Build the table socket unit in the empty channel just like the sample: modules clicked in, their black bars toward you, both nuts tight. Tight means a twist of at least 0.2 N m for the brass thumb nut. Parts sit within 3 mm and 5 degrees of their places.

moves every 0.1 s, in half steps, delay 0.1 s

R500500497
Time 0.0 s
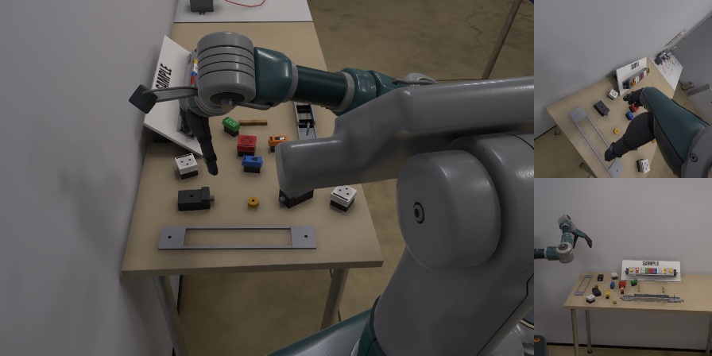C545 R475615387500600500458500591096t515488623i521606624m504606625r487607622l472604602e560597386

R500494497
R497480497e500482500
R497462497e500464500
R499450496e500456500
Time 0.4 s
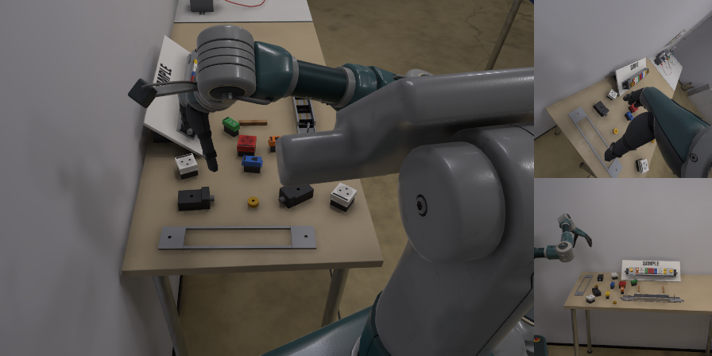C545 R475612387500600500458500591096t515488623i521606624m504606625r487607622l472604602e560595386

R500450497e500458500
R500458497e500460500
R500466497e503462500
R500478497e503472500
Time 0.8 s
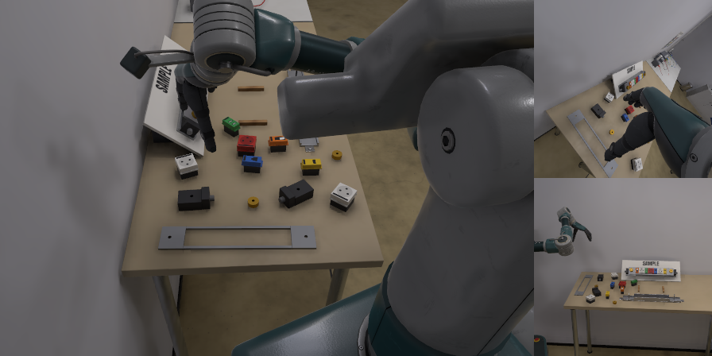C545 R475602387500600500458500591096t515488623i521606624m504606625r487607622l472604602e560586386

hold
R497498497
hold
hold
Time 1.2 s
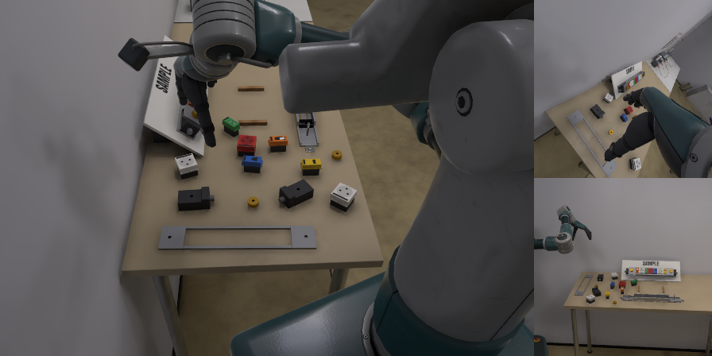C545 R475601387500600500458500591096t515488623i521606624m504606625r487607622l472604602e560582386

hold
B500499501
B499497504
R500500497 B497492510
B496488516
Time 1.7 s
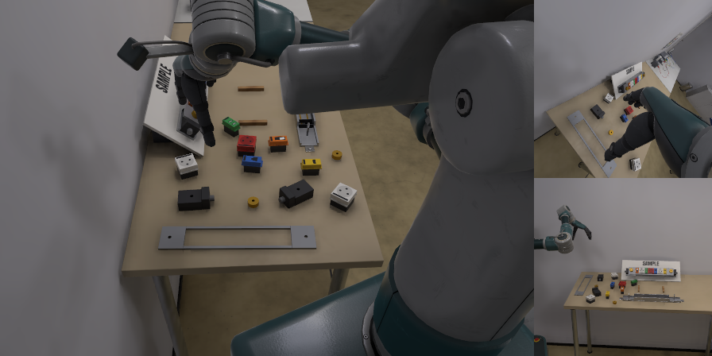C545 R474600387500600500458500591096t515488623i521606624m504606625r487607622l472604602e560582386

B495483521
B494479526
B492475531
B491471536
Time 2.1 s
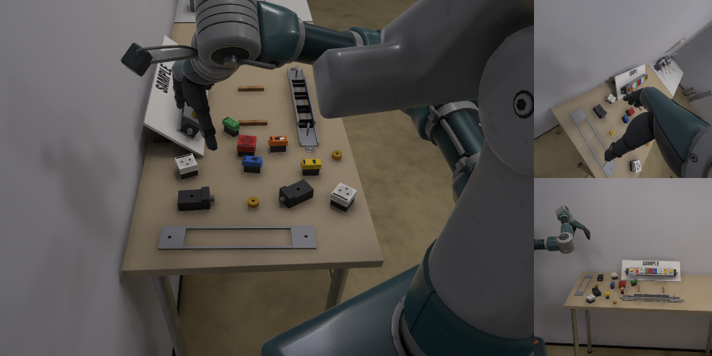C545 R475601384500600500453500588096t515488623i521606624m504606625r487607622l472604602e560582389

B491467541
B490464546
B489461550
B488457554
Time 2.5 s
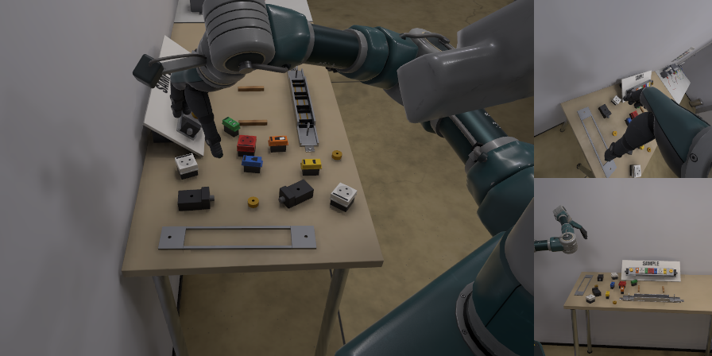C545 R476601379500600500442500582096t515488623i521606624m504606625r487607622l472604602e560582393

B487454558
B487451562
B487448565
B486446567
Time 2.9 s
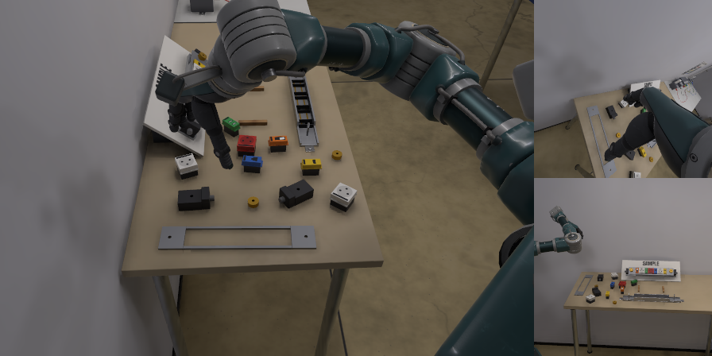C545 R478600371500600500429500571096t515488623i521606624m504606625r487607622l472604602e558582400

B485444570
B485442572
B485440574
B485440576
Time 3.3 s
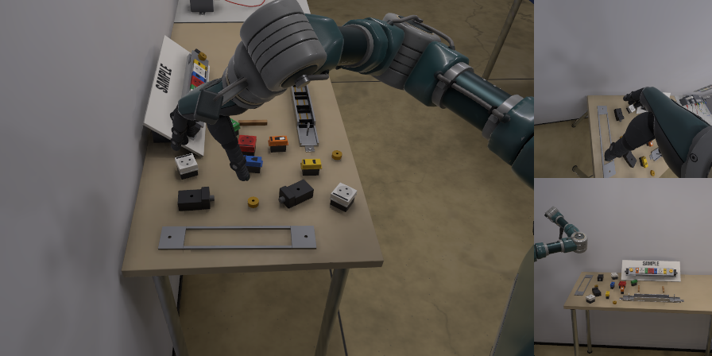C545 R482601363500600500416500554096t515488623i521606624m504606625r487607622l472604602e555582408

B484439577
B484438577
B484438577
B485438578
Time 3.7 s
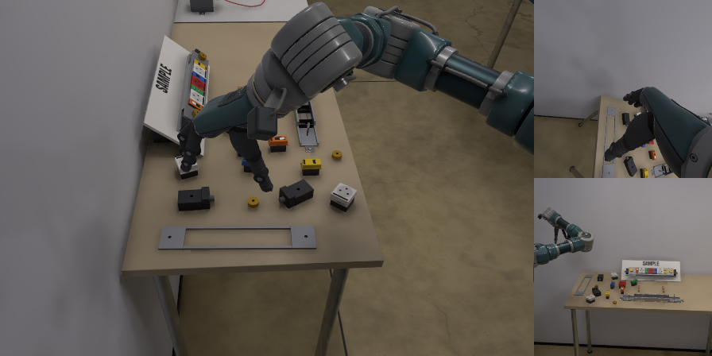C545 R489601355500600500406500534096t515488623i521606624m504606625r487607622l472604602e549582415

B485438578
B485439577
B484440575
B485442573
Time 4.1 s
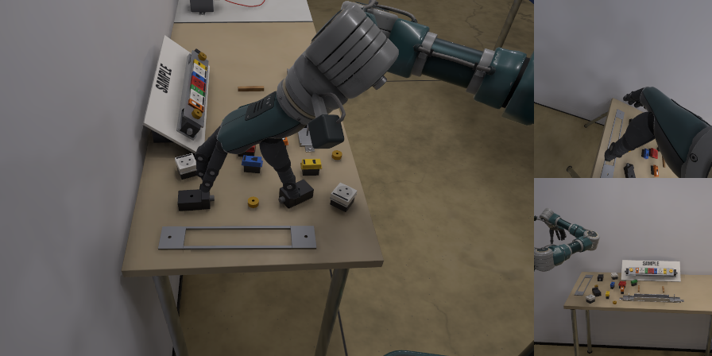C545 R497601349500600500401500511096t515488623i521606624m504606625r487607622l472604602e542582421

B485443571
B486445568
B486447566
B487450563
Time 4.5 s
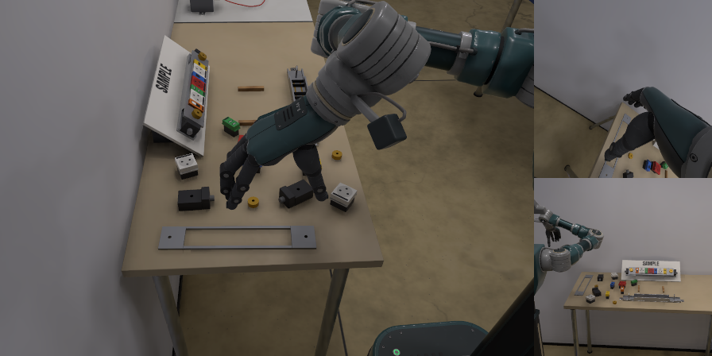C545 R506601345500600500401500489096t515488623i521606624m504606625r487607622l472604602e534582425

B487453560
B487456556
B488459552
B489462548
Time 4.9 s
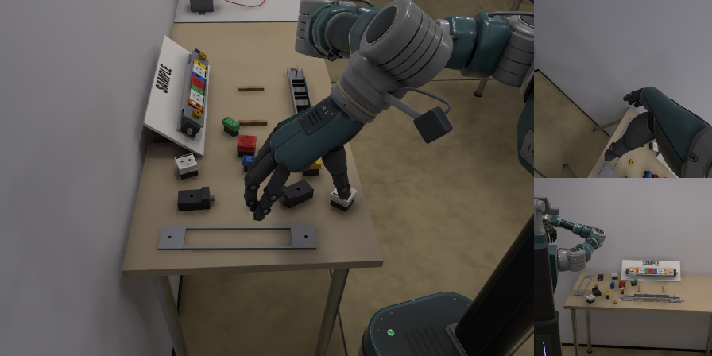C545 R514601343500600500404500471096t515488623i521606624m504606625r487607622l472604602e527582427

B490465543
B491469539
B493473534
B494478529
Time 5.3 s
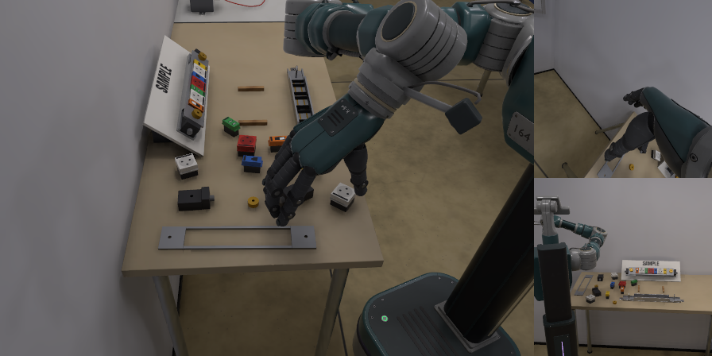C545 R520601343500600500409500459096t515488623i521606624m504606625r487607622l472604602e522582428

B494482523
B495486518
B497490513
B498494507
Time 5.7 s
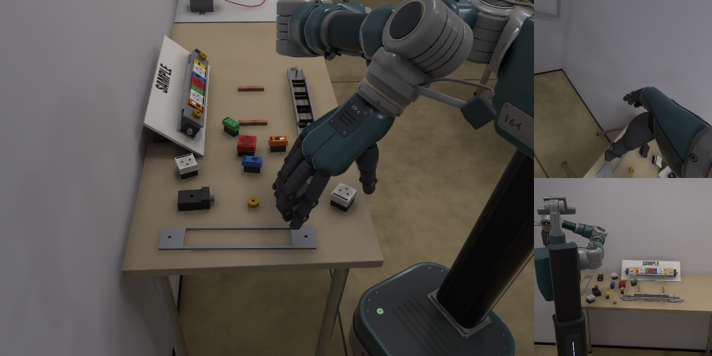C545 R523601343500600500412500452096t515488623i521606624m504606625r487607622l472604602e519582428

hold
hold
hold
hold
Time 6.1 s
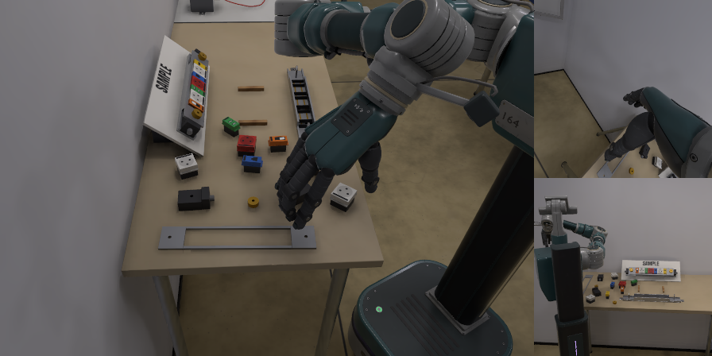C545 R524601343500600500413500451096t515488623i521606624m504606625r487607622l472604602e518582428

Ri501500500r500495501
Rm501500500r500472499l501485506
Ri502500500m502500500r501440477l505454502
Rr502443452l507438477
